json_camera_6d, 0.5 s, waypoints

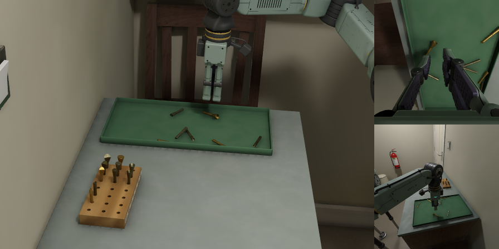R 65 -86 1605, -6 86 50, -13 49 -86, 22. Base. Camera 790, 4 -87 -49
{"arm": {"position": [0.065, -0.086, 1.605], "rotation": [0.990, 0.117, -0.082, -0.130, 0.492, -0.861], "gripper": 0.022}, "base": [0.000, 0.000, 0.000]}

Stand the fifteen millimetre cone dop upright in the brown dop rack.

{"arm": {"position": [0.070, -0.071, 1.629], "rotation": [0.800, 0.340, -0.495, -0.598, 0.371, -0.711], "gripper": 0.022}, "base": [0.000, 0.000, 0.000]}
